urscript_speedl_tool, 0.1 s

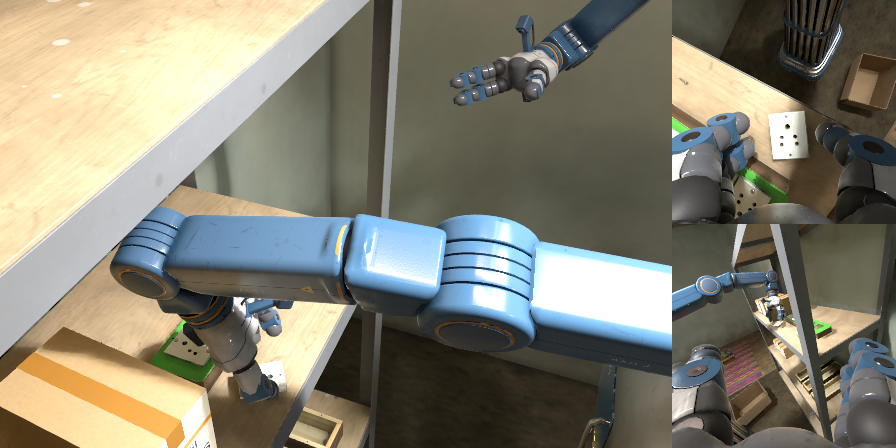R 260 472 970, -72 7 -69, -63 33 70, 115, tips 0 -72 116, 15 70 117, -15 70 117. L -88 610 531, 39 90 18, 17 12 -98, 60, tips 0 42 116, 15 -41 118, -15 -41 118. Camera 674, 0 61 79, 100 0 0

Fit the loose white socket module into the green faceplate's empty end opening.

speedl(in_tool([0.000, 0.000, 0.000, 0.00, 0.00, 0.00]), a=5) # right
rq_move(0) # right
set_thumb([0.000, 0.000, 0.000]) # right
set_index([0.000, 0.000, 0.000]) # right
set_middle([0.000, 0.000, 0.000]) # right
speedl(in_tool([-0.005, 0.000, 0.005, 0.00, 0.00, 0.00]), a=5) # left
rq_move(120) # left
set_thumb([0.000, 0.000, 0.000]) # left
set_index([0.000, 0.000, 0.000]) # left
set_middle([0.000, 0.000, 0.000]) # left
